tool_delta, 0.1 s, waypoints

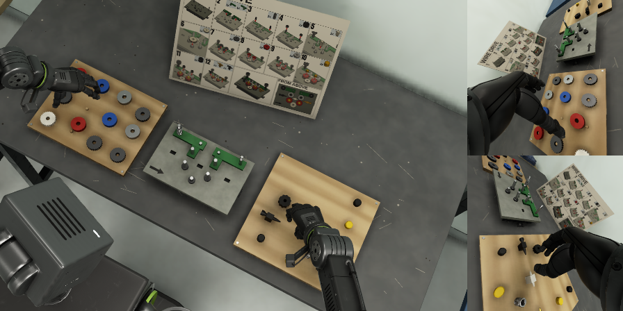R 244 1280 320, -1 100 2, -25 -3 97, 24, tips 13 21 105, 20 58 105, 5 58 105, -8 33 56, -18 33 50. L -282 1252 613, 0 100 0, -95 0 -30, 81, tips 13 10 103, 18 -89 104, 3 -90 105, -11 -90 102, -24 -88 86. Base. Camera 1396, 7 93 36, 100 -8 0

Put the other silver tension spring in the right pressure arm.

R469451525500500494499t500500500m500500500l500500500 L499500500t500500500i500500500m500500500l500500500 B500500500
